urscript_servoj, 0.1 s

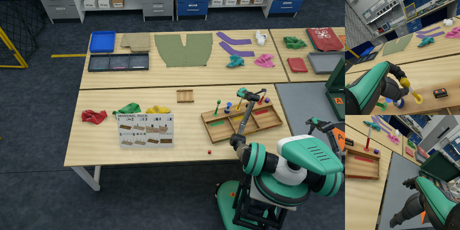R joints 50 37 -25 130 40 -114 45, 451 -168 256, 0 0 -100, 100 0 0, 96, tips 15 -12 123, 21 106 124, 4 106 125, -13 107 122, -28 104 102. L joints 45 13 -2 102 -10 -100 41, 607 317 236, 25 -6 -97, -69 -71 -14, 19, tips 15 -29 125, 24 -65 126, 7 -62 125, -10 -42 57, -22 -41 52. Torso joints 258. Base. Camera -625 506 1725, 51 16 -84, 30 -95 0
servoj([0.8702, 0.6424, -0.4301, 2.2746, 0.6990, -1.9879, 0.7788]) # right
rq_move(0) # right
set_thumb([0.015, -0.012, 0.123]) # right
set_index([0.021, 0.106, 0.124]) # right
set_middle([0.004, 0.106, 0.125]) # right
set_ring([-0.013, 0.107, 0.122]) # right
set_little([-0.028, 0.104, 0.102]) # right
servoj([0.7904, 0.2217, -0.0354, 1.7775, -0.1728, -1.7382, 0.7200]) # left
rq_move(206) # left
set_thumb([0.015, -0.029, 0.125]) # left
set_index([0.024, -0.065, 0.126]) # left
set_middle([0.007, -0.062, 0.125]) # left
set_ring([-0.010, -0.042, 0.057]) # left
set_little([-0.022, -0.041, 0.052]) # left
set_torso([0.258])
set_base([0.000, 0.000, 0.0000])

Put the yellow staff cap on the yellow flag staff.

servoj([0.7890, 0.2220, -0.0350, 1.7782, -0.1729, -1.7369, 0.7200]) # left
rq_move(198) # left
set_thumb([0.015, -0.029, 0.124]) # left
set_index([0.024, -0.066, 0.126]) # left
set_middle([0.007, -0.064, 0.125]) # left
set_ring([-0.010, -0.043, 0.057]) # left
set_little([-0.021, -0.041, 0.052]) # left
set_base([0.000, 0.000, 0.0001])
